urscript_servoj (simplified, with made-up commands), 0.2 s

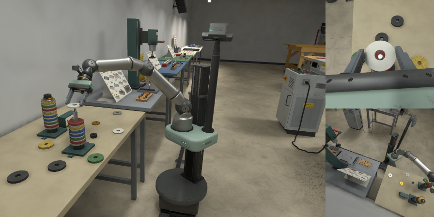R joints 32 41 38 56 9 54 133, 776 -49 254, 60 42 -68, 57 -82 0, 65. Torso joints 351. Base. Camera 1170 996 601, -65 -69 -33, -74 67 3
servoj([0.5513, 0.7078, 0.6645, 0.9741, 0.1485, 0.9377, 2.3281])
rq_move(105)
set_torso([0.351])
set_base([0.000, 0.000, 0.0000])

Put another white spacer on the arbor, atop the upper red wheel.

servoj([0.5580, 0.7085, 0.6667, 0.9981, 0.1528, 0.9171, 2.3184])
rq_move(128)
